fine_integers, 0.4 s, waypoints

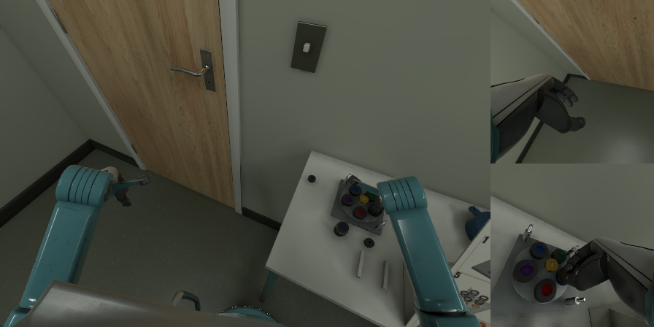R 473 -304 49, 1 0 -100, 72 -69 1, 4, tips 14 38 123, 23 56 124, 6 57 124. L 358 390 90, 0 0 -100, -69 -72 0, 34, tips 15 -22 124, 24 -71 125, 7 -71 125. Base. Head 10 52. Camera 119 15 620, 61 11 -79, 18 -98 0
47326,-30360,4898,28840,12327,96,397,1446,3782,12295,2308,5622,12444,602,5736,12449,35803,39018,8991,29126,-11723,-21,3400,1495,-2225,12410,2357,-7128,12546,660,-7122,12512,0,0,0,1806,9093

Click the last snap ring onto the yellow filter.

47127,-30314,5017,28893,12345,-75,1820,1553,2935,12584,2446,6316,12600,707,6127,12553,35883,38919,8967,29127,-11723,-46,3443,1514,-2250,12403,2338,-7147,12544,665,-7187,12523,11,-28,-1,1802,9094
